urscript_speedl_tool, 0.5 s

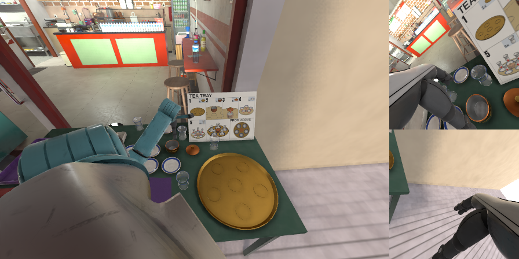R 446 462 -86, 0 100 0, 79 0 62, 96, tips 15 -12 123, 21 106 124, 4 106 125. L -118 500 553, 0 100 0, 36 0 -93, 96, tips 15 12 123, 21 -106 124, 4 -106 125. Base. Head 52 42. Camera 673, 0 67 74, 100 0 0

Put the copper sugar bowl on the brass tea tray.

speedl(in_tool([0.000, 0.000, 0.000, 0.00, 0.00, 0.00]), a=5) # right
rq_move(0) # right
set_thumb([0.000, 0.000, 0.000]) # right
set_index([0.000, 0.000, 0.000]) # right
set_middle([0.000, 0.000, 0.000]) # right
speedl(in_tool([-0.009, -0.014, 0.054, 0.00, 0.00, 0.00]), a=5) # left
rq_move(0) # left
set_thumb([0.000, 0.000, 0.000]) # left
set_index([0.000, 0.000, 0.000]) # left
set_middle([0.000, 0.000, 0.000]) # left
set_base([0.000, 0.000, 0.000])
set_head([0.00, 0.00])
